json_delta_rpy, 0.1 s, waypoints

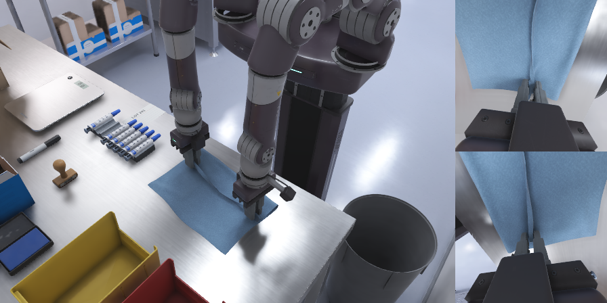R 368 -95 20, 0 0 -100, 99 -15 0, 14. L 402 143 22, 0 0 -100, -99 16 0, 14. Camera 886 469 800, -55 -46 -70, -64 77 -1

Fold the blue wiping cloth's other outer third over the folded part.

{"right": {"position": {"x": 30.8, "y": -4.6, "z": 3.6}, "rotation": {"roll": 0.1, "pitch": -0.3, "yaw": -0.4}}, "left": {"position": {"x": 29.9, "y": -3.9, "z": 3.1}, "rotation": {"roll": -0.1, "pitch": 0.2, "yaw": 0.1}}}
